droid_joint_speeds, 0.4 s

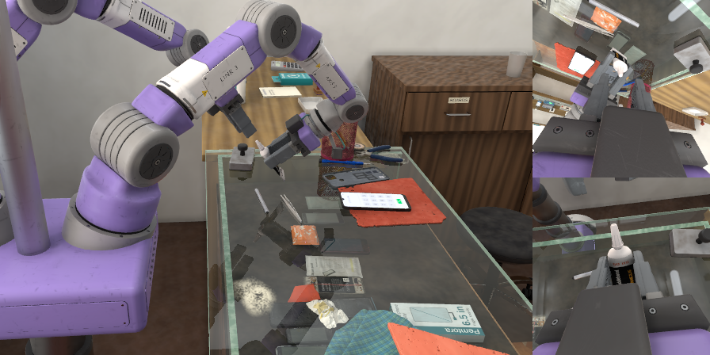R joints 45 37 -19 82 31 89 -165, 322 -443 97, 11 76 -63, 99 -2 14, 34. L joints -67 57 -12 82 24 28 153, 312 -381 175, 11 -54 -83, 94 34 -10, 34. Torso joints 322. Camera -813 -292 627, 88 -11 -45, -11 -99 3

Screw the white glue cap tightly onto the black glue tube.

[0.00, 0.01, 0.00, -0.02, 0.00, 0.01, 0.00, 0.66, 0.02, 0.09, 0.02, -0.05, 0.08, -0.07, 0.08, 0.67, 0.000]
